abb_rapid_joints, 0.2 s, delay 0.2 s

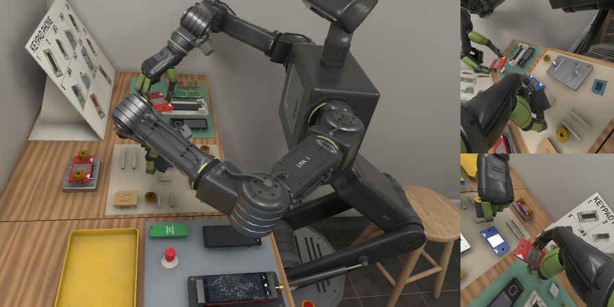R joints 101 26 -78 108 -106 81 -126, 464 4 121, 1 0 -100, 88 48 1, 41, tips 16 19 125, 24 74 126, 6 75 125, -10 43 56, -22 42 51. L joints 92 52 -81 92 125 -84 -65, 442 192 52, 0 0 -100, 28 96 0, 28, tips 16 -18 107, 16 -77 108, 7 -45 64, -10 -42 57, -22 -41 52. Torso joints 231. Camera 374 932 656, -11 -79 -60, -99 4 12
T_ROB_R: MoveAbsJ [100.6,26.1,-77.7,107.6,-106.1,81.0,-125.9], vmax, fine, tool0;
T_ROB_R: g_MoveTo 40.5;
T_ROB_R: Set_thumb [15.7,18.9,124.5];
T_ROB_R: Set_index [24.0,74.4,125.6];
T_ROB_R: Set_middle [6.4,74.5,125.2];
T_ROB_R: Set_ring [-10.2,42.7,56.1];
T_ROB_R: Set_little [-22.0,42.2,50.8];
T_ROB_L: MoveAbsJ [91.7,52.2,-81.2,92.2,124.7,-84.1,-64.7], vmax, fine, tool0;
T_ROB_L: g_MoveTo 28.1;
T_ROB_L: Set_thumb [16.0,-17.6,107.0];
T_ROB_L: Set_index [16.4,-76.7,107.8];
T_ROB_L: Set_middle [6.6,-44.8,64.1];
T_ROB_L: Set_ring [-9.8,-42.0,57.5];
T_ROB_L: Set_little [-21.9,-41.4,52.0];
Set_torso [231.0];

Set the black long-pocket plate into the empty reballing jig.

T_ROB_R: MoveAbsJ [100.9,26.1,-77.4,107.3,-105.7,81.2,-126.1], vmax, fine, tool0;
T_ROB_R: g_MoveTo 25.9;
T_ROB_R: Set_thumb [17.6,41.0,119.5];
T_ROB_R: Set_index [22.7,62.6,123.4];
T_ROB_R: Set_middle [6.1,63.9,122.2];
T_ROB_R: Set_ring [-10.5,42.1,55.9];
T_ROB_R: Set_little [-21.6,42.2,50.6];
T_ROB_L: MoveAbsJ [92.9,49.3,-82.1,91.5,127.9,-90.7,-73.7], vmax, fine, tool0;
T_ROB_L: g_MoveTo 13.1;
T_ROB_L: Set_thumb [15.7,-21.5,106.0];
T_ROB_L: Set_index [17.0,-71.6,106.6];
T_ROB_L: Set_middle [6.6,-44.8,64.0];
T_ROB_L: Set_ring [-9.9,-42.1,57.3];
T_ROB_L: Set_little [-21.6,-41.4,52.0];
Set_torso [228.0];
